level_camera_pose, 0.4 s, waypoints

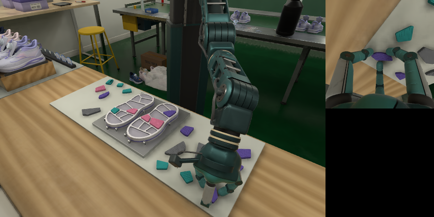R 111 454 277, 0 100 1, 47 0 88, 36, tips 0 -26 152, 23 13 153, -23 13 152. Base. Camera 1300, -1 59 81, 100 1 0
R528613319500600501547500588036t500500500i500500500m500500500 B500500500

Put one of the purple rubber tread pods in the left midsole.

R528614319500600500547500588028t500505500i495497499m504498500
